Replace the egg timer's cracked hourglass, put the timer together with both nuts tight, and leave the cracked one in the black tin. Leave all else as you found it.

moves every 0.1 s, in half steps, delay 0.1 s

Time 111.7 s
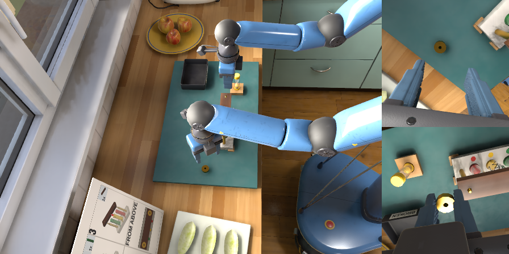C558 R507723437500600500484500401025e586678443 L486730369500600500590500543056e565682355

R520502572500520500500
R520504572500520500500
R520504572500520500500 L502498501
R522502573500520500500 L505490507500504500500
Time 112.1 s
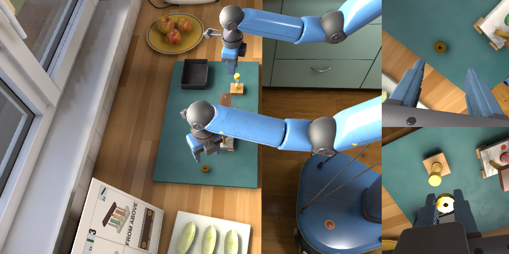C558 R512724453500600500468500405025e590682451 L486731369500600500590500543056e565682355

R525504572501520498500 L509482515500510500500
R523504571503520500500 L512474524500516500500
R520508569502520501500 L515468532500522500500
R516522561500518500500 L520468543500524500500
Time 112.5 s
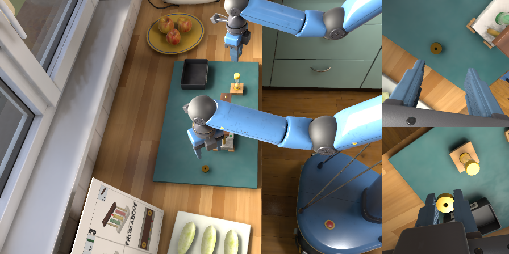C558 R516725469500600500454500411025e593684457 L488727372500600500593500537056e565682356

R513538551500514500500 L525474553500524500500
R510556533500510500500 L526482558500524500500
R503568515 L524492560500522500500
R503574505 L523498561500520500500
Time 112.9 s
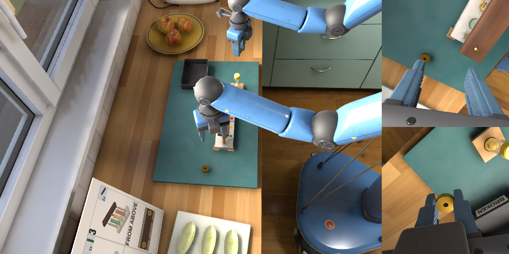C558 R519733480500600500444500417025e596685461 L493721384499600500598501519056e567683361

R504574501 L523500561501520498500
R503568500 L523500561501520498500
R500556500 L523502561500520500500
R499542502 L523502556500516500500
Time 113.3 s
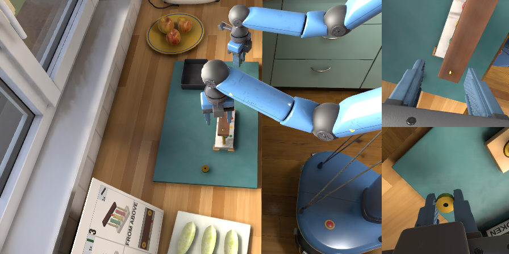C558 R520750481501600500444500417025e597686462 L498721397500600500600500503056e569683367

R500530503 L522500550500514500500
R502514501 L515500539500512500500
L509502527500510500500
R501500498 L505502514
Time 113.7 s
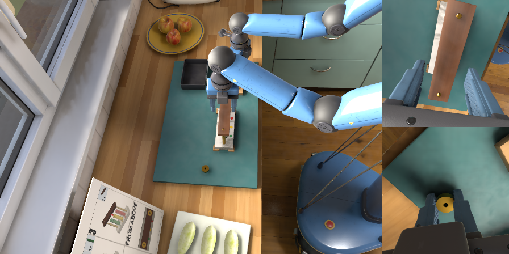C558 R520757481500600500444500417025e596685462 L502722409500600500600500492056e570682372

L502500504
hold
hold
R500500500
